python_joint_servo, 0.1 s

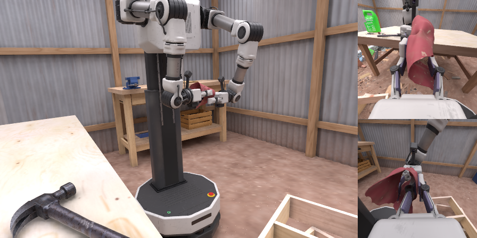R joints 81 -5 94 -95 89 163, 363 4 931, -18 98 1, 98 18 9, 2. L joints 73 -7 100 106 -95 -26, 346 -6 895, 18 -98 0, -98 -18 0, 52. Torso joints 817. Camera 1146 -615 1035, -84 49 -22, 51 86 -6
right.servo_j([1.420, -0.092, 1.632, -1.654, 1.547, 2.840])
right.gripper.move(0.002)
left.servo_j([1.273, -0.119, 1.737, 1.851, -1.666, -0.452])
left.gripper.move(0.052)
torso.move(0.817)

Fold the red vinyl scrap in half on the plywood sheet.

left.servo_j([1.280, -0.142, 1.746, 1.872, -1.671, -0.452])
